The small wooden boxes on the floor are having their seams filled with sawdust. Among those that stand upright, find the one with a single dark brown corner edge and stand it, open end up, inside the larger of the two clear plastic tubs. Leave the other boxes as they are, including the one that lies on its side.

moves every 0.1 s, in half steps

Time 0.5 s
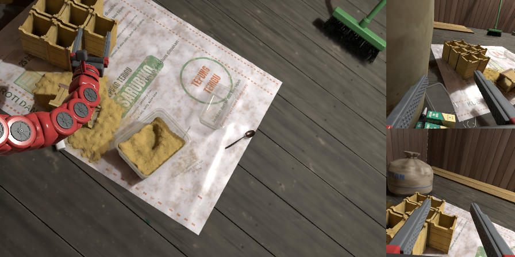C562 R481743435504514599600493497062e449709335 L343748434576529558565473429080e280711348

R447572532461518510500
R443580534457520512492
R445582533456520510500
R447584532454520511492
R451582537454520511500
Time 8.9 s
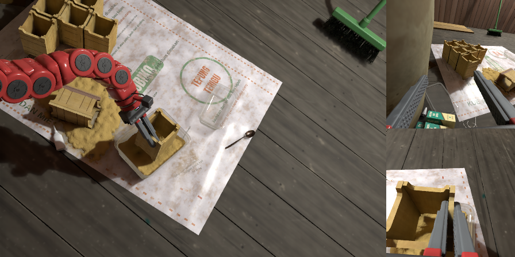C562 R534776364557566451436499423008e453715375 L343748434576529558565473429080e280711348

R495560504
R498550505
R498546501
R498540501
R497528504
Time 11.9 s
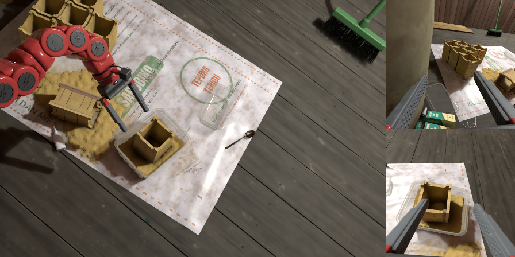C562 R517763377558566453437500422080e443714374 L343748434576529558565473429080e280711348

hold
hold
hold
hold
hold
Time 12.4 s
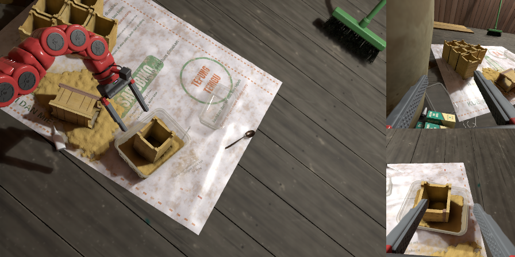C562 R517763377558566453437500422080e443714374 L343748434576529558565473429080e280711348

hold
hold
hold
hold
hold
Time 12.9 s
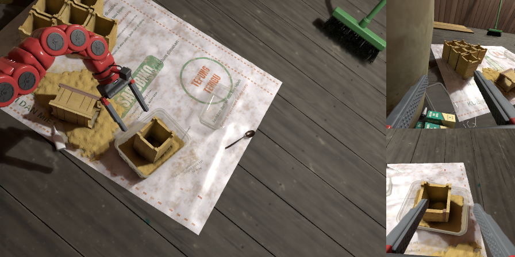C562 R517763377558566453437500423080e443714375 L343748434576529558565473429080e280711348

hold
hold
hold
hold
hold
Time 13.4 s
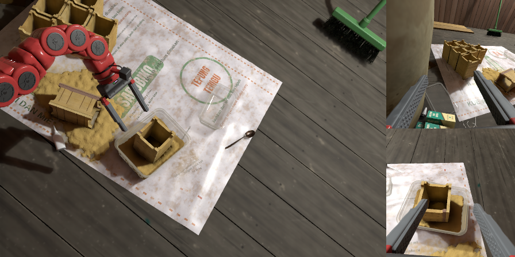C562 R517763377558566453437500423080e443714374 L343748434576529558565473429080e280711348

hold
hold
hold
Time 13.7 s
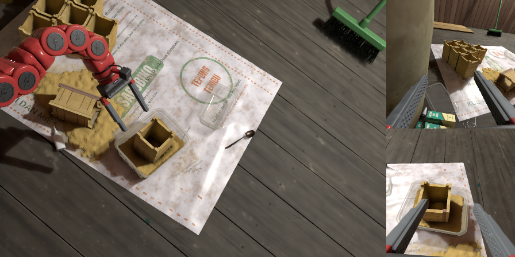C562 R517763377558566453437500423080e443714374 L343748434576529558565473429080e280711348

hold
hold
hold
hold
hold
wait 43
done
